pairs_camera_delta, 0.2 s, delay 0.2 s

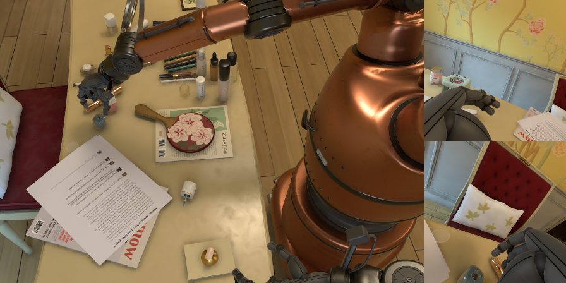R -297 -85 1017, -8 71 70, -92 -33 22, 30, tips 13 10 104, 12 68 105, 5 37 62, -8 34 55. L 70 191 631, -59 -32 74, 76 -53 37, 61, tips 12 -2 104, 20 -76 106, 5 -76 106, -9 -34 55. Camera 1619, 0 -57 -82

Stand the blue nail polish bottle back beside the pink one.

R: position x=-1 y=-38 z=-57 rotation rx=+0.1 ry=+0.1 rz=-0.1 grip=+1 thumb thumb_x=+0 thumb_y=+0 thumb_z=+0 index index_x=+0 index_y=+0 index_z=+0 middle middle_x=-1 middle_y=+0 middle_z=+0 ring ring_x=+0 ring_y=+0 ring_z=+0 | L: position x=+0 y=+0 z=+0 grip=+1 thumb thumb_x=+0 thumb_y=+0 thumb_z=-1 index index_x=+0 index_y=+0 index_z=+0 ring ring_x=+0 ring_y=+0 ring_z=+0
